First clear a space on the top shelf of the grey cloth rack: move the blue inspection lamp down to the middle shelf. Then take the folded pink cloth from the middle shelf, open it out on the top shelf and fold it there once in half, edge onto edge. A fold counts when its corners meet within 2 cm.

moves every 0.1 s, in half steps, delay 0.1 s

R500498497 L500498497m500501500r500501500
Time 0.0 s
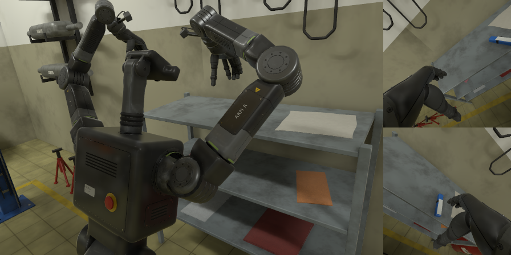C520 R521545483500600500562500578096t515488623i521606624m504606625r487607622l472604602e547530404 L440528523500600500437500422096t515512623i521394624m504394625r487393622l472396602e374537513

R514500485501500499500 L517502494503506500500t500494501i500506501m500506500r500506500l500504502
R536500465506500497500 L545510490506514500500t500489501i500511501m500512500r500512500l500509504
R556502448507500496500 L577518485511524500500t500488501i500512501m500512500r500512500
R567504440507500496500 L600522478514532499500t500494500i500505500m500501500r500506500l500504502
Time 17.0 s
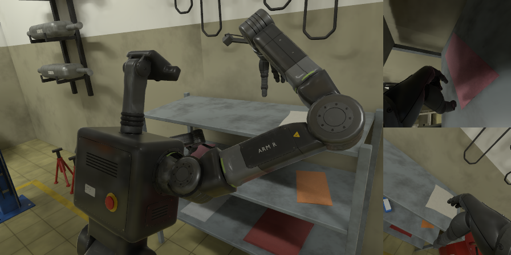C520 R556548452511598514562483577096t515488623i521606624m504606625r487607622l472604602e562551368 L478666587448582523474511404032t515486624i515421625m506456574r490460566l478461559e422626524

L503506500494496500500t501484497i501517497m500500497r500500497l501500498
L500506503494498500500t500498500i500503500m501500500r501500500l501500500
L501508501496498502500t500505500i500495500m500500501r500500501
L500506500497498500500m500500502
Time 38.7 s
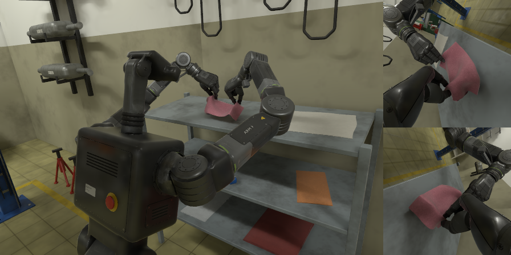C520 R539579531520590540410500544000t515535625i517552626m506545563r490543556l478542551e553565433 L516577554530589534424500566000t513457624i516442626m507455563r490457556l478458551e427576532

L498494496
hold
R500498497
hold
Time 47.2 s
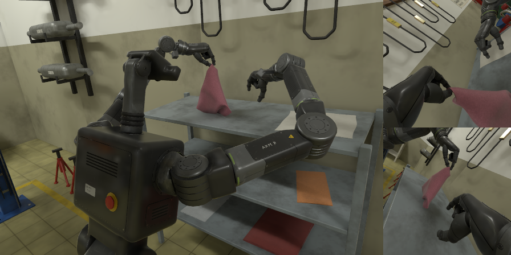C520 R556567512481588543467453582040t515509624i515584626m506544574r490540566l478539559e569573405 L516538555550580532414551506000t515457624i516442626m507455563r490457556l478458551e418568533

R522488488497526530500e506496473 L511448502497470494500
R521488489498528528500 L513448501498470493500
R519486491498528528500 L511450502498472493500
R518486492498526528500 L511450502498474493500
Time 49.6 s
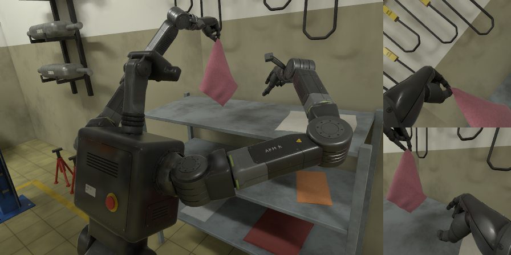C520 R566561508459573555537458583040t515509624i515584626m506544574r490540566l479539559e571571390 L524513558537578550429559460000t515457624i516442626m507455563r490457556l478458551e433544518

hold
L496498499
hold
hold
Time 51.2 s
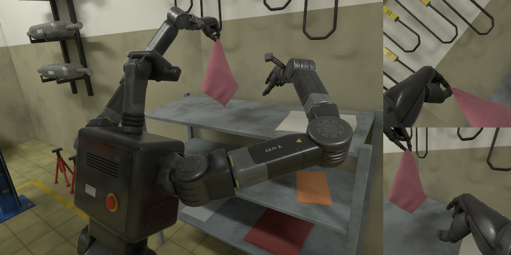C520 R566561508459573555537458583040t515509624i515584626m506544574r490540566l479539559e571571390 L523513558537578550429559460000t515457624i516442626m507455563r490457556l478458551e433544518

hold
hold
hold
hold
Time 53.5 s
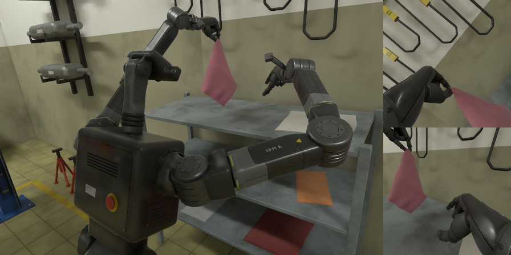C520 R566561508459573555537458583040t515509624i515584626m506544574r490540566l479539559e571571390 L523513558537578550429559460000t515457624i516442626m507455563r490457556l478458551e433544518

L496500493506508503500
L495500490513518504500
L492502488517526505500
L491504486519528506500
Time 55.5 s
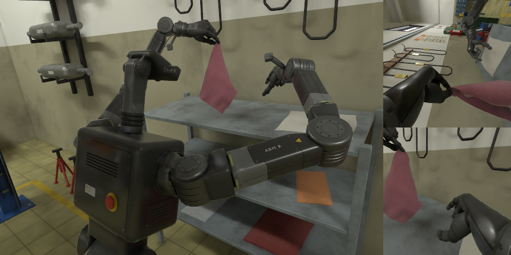C520 R566561508459573555537458583040t515509624i515584626m506544574r490540566l479539559e571571390 L522516546572557539434537566000t515457624i516442626m507455563r490457556l478458551e428556526

L495502487517536502500
L492502488517534502500
L495504487517532502500
L495502487517530502500
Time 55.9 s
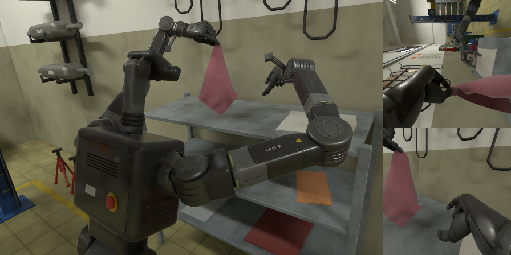C520 R566561508459573555537458583040t515509624i515584626m506544574r490540566l479539559e571571390 L522517543579554528452528583000t515457624i516442626m507455563r490457556l478458551e433553523

L495502490514528502500
L494500492510524501500
L496502493508516500500
L497502494507512501500
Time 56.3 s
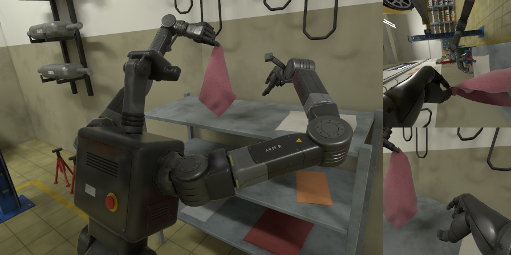C520 R566561508459573555537458583040t515509624i515584626m506544574r490540566l479539559e571571390 L521518541583553517469518593000t515457624i516442626m507455563r490457556l478458551e437546517

L496500496
hold
hold
hold
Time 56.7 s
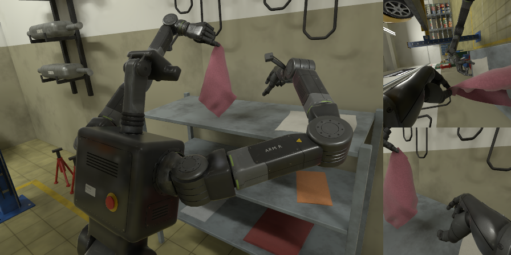C520 R567561507459573555537458583040t515509624i515584626m506544574r490540566l479539559e571571390 L522518540584552514474515595000t515457624i516442626m507455563r490457556l478458551e439541513

hold
hold
hold
hold
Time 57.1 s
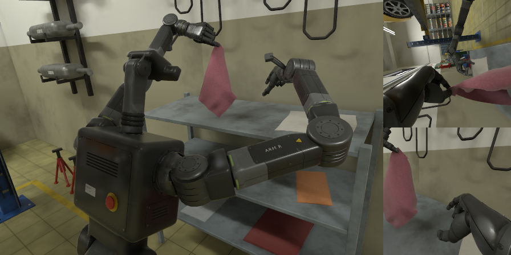C520 R567561508459573555537458583040t515509624i515584626m506544574r490540566l479539559e571571390 L522518541584553514474515595000t515457624i516442626m507455563r490457556l478458551e439541513

hold
hold
hold
hold
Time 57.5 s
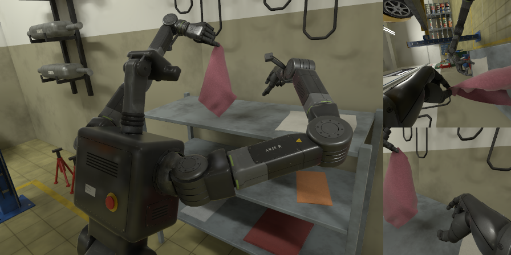C520 R566561508459573555537458583040t515509624i515584626m506544574r490540566l479539559e571571390 L522518541584553514474515595000t515457624i516442626m507455563r490457556l478458551e439541513

hold
hold
hold
hold
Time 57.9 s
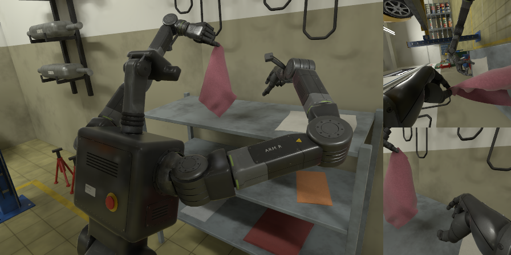C520 R566561508459573555537458583040t515509624i515584626m506544574r490540566l479539559e571571390 L522518541584553514474515595000t515457624i516442626m507455563r490457556l478458551e439541513

hold
hold
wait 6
R499498499500500497500t500501500 L498502496
R502498489498498493500t500505500i500496499 L507508487496496502500
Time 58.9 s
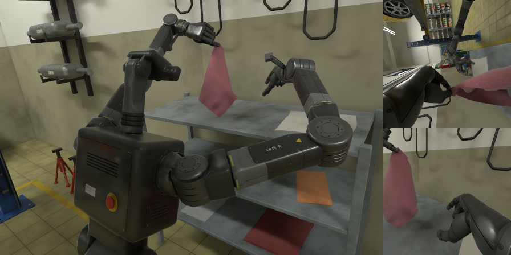C520 R566561508459573555537458583040t515509624i515584626m506544574r490540566l479539559e571571390 L522518541584553514474515595000t515457624i516442626m507455563r490457556l478458551e439541513

R509498478498494490500 L515518475492490503500
R512498473497490489500t500505500i500495500 L520524467490488505500
R518500463492486482500t500504500i500496500 L531530455487486505500
R528502447491482475500t500504500 L543538442483480509500e502558524
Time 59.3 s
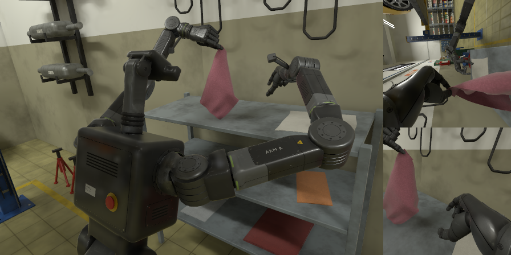C520 R569562504462577552530457585032t515514624i515579625m506544574r490540566l479539559e571571389 L525522536581556517467519593000t515457624i516442626m507455563r490457556l478458551e438551520

R534502434490478469500i500496500m500500499 L551546433481476509500e502552521
R536504432489476468500t500499500i500500501m500499500 L551548430479476511500
R529502445490476466500t500501500i500499500 L553552434479476511500
R521504462492476468500t500501500i500501500m500500501 L552554444481476509500
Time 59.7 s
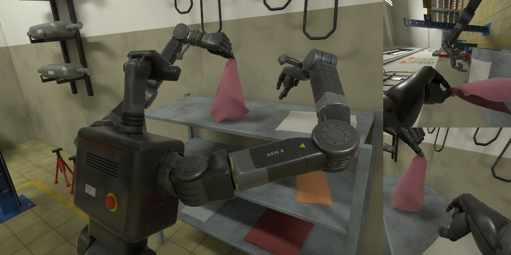C520 R576563491472587541508460591028t515517624i515576626m506543574r490540566l479539559e571571385 L535532523573564522451527583000t515457624i516442626m507455563r490457556l478458551e439561524

R513506480495476468500t500501500 L544562473486478509500
R507508493496474469500e496488516 L530568512493484507500
R500508503496474469500e497488524 L512566549502490504500
R496508510497474468500 L500558571509494503500
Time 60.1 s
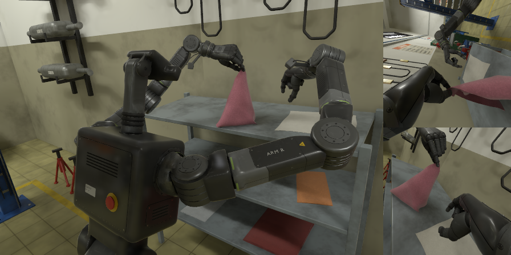C520 R580565486486593534484464592028t515517624i515577625m506544575r490540566l479539559e571570386 L544545520566570526439530573000t515457624i516442626m507455563r490457556l478458551e442567524

R493510516497474468500 L489554580511498502500
R494508519500474467500 L480552580510498501500
R488508524502474469500 L469552575e470532518
R484508532502474469500 L459556571
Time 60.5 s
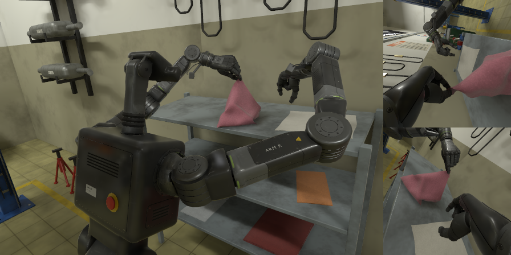C520 R580568490501595532460471587028t515517624i515577625m506544575r490540566l479539559e570569392 L542557536565569532437525574000t515457624i516442626m507455563r490457556l478458551e439574527

R475508545503474470500 L447554563497496500500
R465510558506474470500 L437556556493494499500
R460506567510472471500 L430552549489494498500
R456504568510472471500 L425552542486496498500
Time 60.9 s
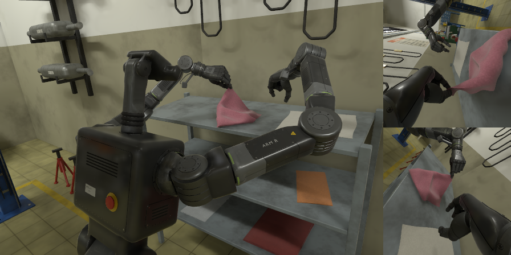C520 R576570500514592536440479577028t515518624i515577625m506544575r490540566l479539559e569568400 L532568549564570532435527571000t515457624i516442626m507455563r490457556l478458551e429583532

R460504564509474476500 L424548538486496498500
R464504556509478478500e483494550 L424548538486494498500e431546510
R472502545509482481500 L425548537486494498500e434542507
R476502535507486484500 L430544534487496496500e442538501
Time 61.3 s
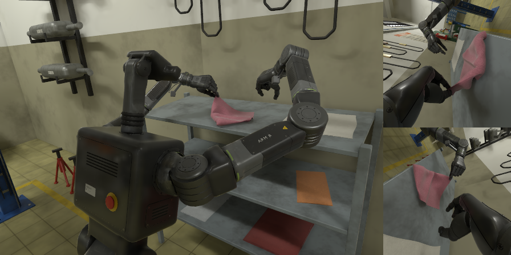C520 R569571513522587544425486564028t515518624i515577625m506544575r490540566l479539559e566567410 L517578557564571528433535566000t514457624i516442626m507455563r490457556l478458551e416593535

R485500522504490490500 L442538528489498498500e455532499
R495500509 L454528523493498499500
L474518514494498500500
L489504503
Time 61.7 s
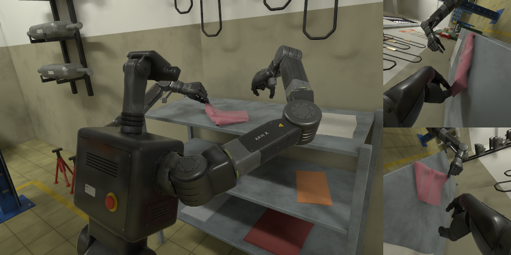C520 R567571517524585548420490559028t515518624i515577625m506544575r490540566l479539559e564567415 L506586563565572524432541562000t514457624i516443626m507455563r490457556l478458551e405600535

R498496496
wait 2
Li502513496
hold
R501498496 L501498499
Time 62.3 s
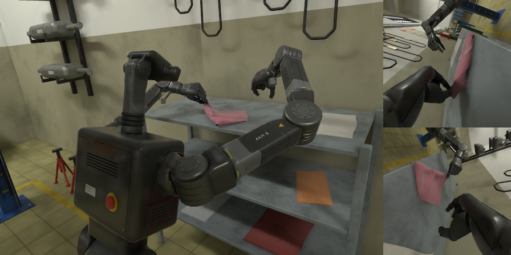C520 R567571517524584548420489560028t515518624i515577625m506544575r490540566l479539559e564567415 L506586563565572523432541561000t514457624i516443626m507455563r490457556l478458551e404601535

L503498497
hold
hold
hold
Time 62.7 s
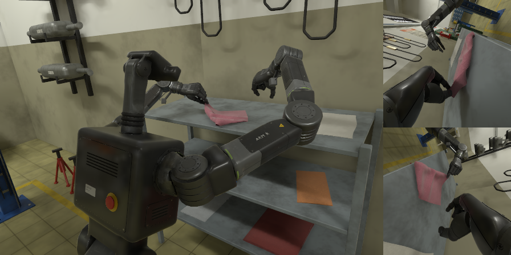C520 R567571517524584548420489560028t515518624i515577625m506544575r490540566l479539559e564567414 L506587563565572523432541561000t514457624i516443626m507455563r490457556l478458551e404601535

R485510519500494497500
R469524542501490496500
R451536564501484493500
R446538573503482491500
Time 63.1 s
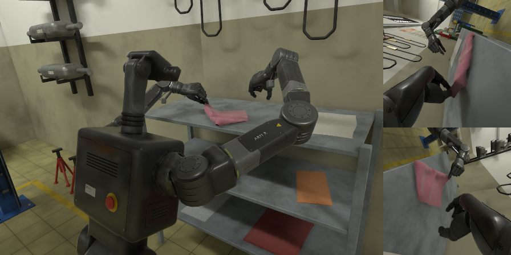C520 R564575522524584549418491556028t515517624i515577625m506544575r490540566l479539559e563568418 L506586563565572523432541561000t514457624i516443626m507455563r490457556l478458551e404601535

R443538576503482491500
R446540576503482491500e450508574
R447542571503482491500
R451546567503482491500
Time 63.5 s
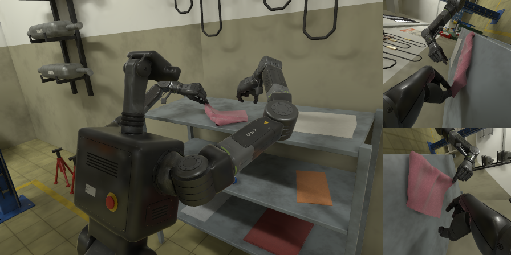C520 R553583538522582553411495545028t515518624i515577625m506544575r490540566l479539559e555570432 L506587563565572523432541561000t514457624i516443626m507455563r490457556l478458551e404601535

R460546558503484491500
R468544546503486491500
R477538533503490494500
R484532523501492496500
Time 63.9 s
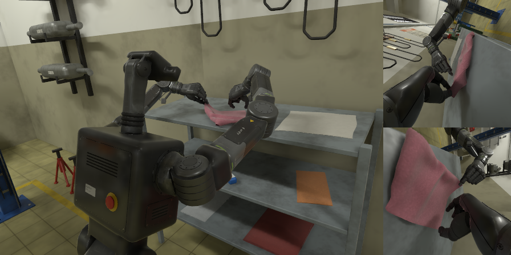C520 R545592550520581556406500535028t515518624i515577625m506544575r490540566l479539559e545573445 L506587563565572523432541561000t514457624i516443626m507455563r490457556l478458551e404601535

R490516510
hold
R498498496
hold
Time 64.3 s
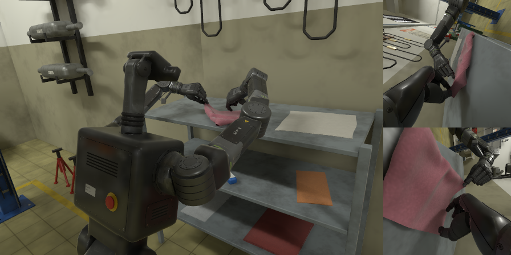C520 R543596553520580556405501532028t515518624i515577625m506544575r490540566l479539559e541574448 L506587563565572523432541561000t514457624i516443626m507455563r490457556l478458551e404601535

hold
R500500494
R500502494
R501506496
R501506496
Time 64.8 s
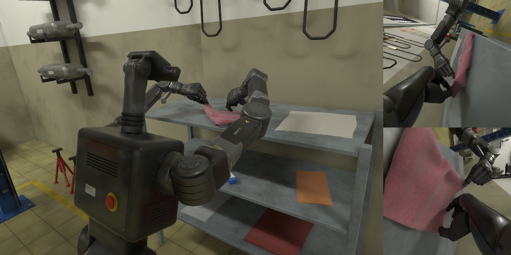C520 R544596553520580556405501532028t515518624i515577625m506544575r490540566l479539559e541574448 L506587563565572523432541561000t514457624i516443626m507455563r490457556l478458551e404601535

R498506496
R498508496
R498508496500500500500
Ri501500500
